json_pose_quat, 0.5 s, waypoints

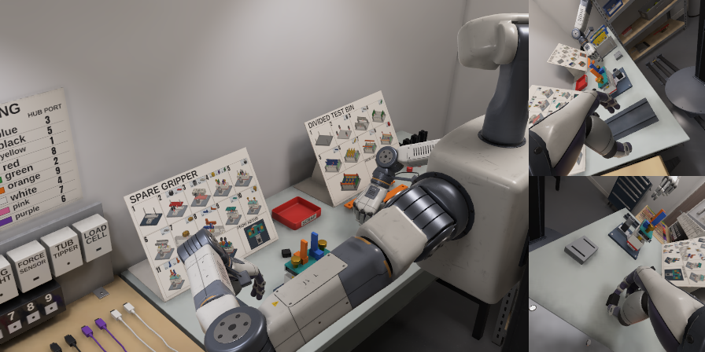R 498 -293 39, 0 0 -100, -8 100 0, 7, tips 15 32 124, 15 64 125, 6 44 69, -9 40 61, -20 39 55. L 415 297 168, 0 0 -100, -8 100 0, 67, tips 15 -6 124, 24 -88 126, 7 -88 126, -10 -40 66, -22 -39 59. Base. Camera -325 947 1059, 63 -60 -50, -69 -72 0
{"right": {"position": [0.498, -0.293, 0.039], "rotation": [0.000, 0.040, -0.999, -0.001], "gripper": 0.007, "thumb": [0.015, 0.032, 0.124], "index": [0.015, 0.064, 0.125], "middle": [0.006, 0.044, 0.069], "ring": [-0.009, 0.040, 0.061], "little": [-0.020, 0.039, 0.055]}, "left": {"position": [0.415, 0.297, 0.168], "rotation": [0.000, 0.042, -0.999, 0.001], "gripper": 0.067, "thumb": [0.015, -0.006, 0.124], "index": [0.024, -0.088, 0.126], "middle": [0.007, -0.088, 0.126], "ring": [-0.010, -0.040, 0.066], "little": [-0.022, -0.039, 0.059]}, "base": [0.000, 0.000, 0.000]}

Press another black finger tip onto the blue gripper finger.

{"right": {"position": [0.492, -0.208, 0.101], "rotation": [0.001, -0.218, -0.976, 0.002], "gripper": 0.000, "thumb": [0.019, 0.064, 0.109], "index": [0.022, 0.032, 0.110], "middle": [0.006, 0.044, 0.065], "ring": [-0.010, 0.041, 0.057], "little": [-0.021, 0.040, 0.052]}, "left": {"position": [0.416, 0.297, 0.168], "rotation": [-0.001, 0.042, -0.999, 0.002], "index": [0.024, -0.088, 0.125], "middle": [0.007, -0.089, 0.126]}}
